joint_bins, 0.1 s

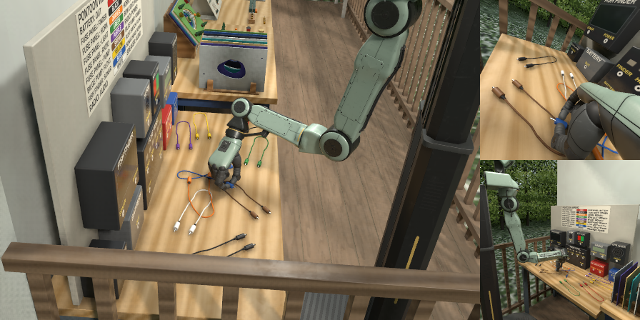R joints 17 4 91 38 -97 -75, 470 12 16, -16 6 -99, 42 91 -1, 0, tips 22 42 128, 24 68 130, 8 54 76, -14 51 68. Torso joints 695. Base. Camera 130 1264 964, 20 -82 -54, -96 -28 6

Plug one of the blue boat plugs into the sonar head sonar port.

128 128 125 128 131 127 0 128 128 128 128 128 128 128 128 128 128 128 128 128 128 128 128
